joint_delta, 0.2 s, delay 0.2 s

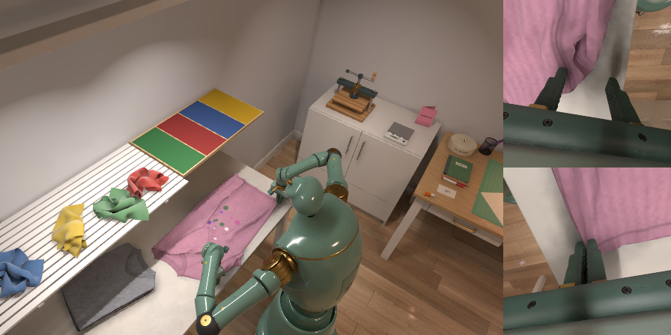R joints 95 65 -94 132 110 -101 6, 403 -262 801, 0 0 -100, 100 3 -1, 4. L joints 55 76 -50 137 113 -112 -10, 373 313 809, 0 -1 -100, -97 23 0, 53. Torso joints 200. Base. Camera -153 901 2302, 39 -60 -70, -79 -61 8

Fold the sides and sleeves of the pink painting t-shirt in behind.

R500500500500499500500498 L490501499497486511490497 B500500500
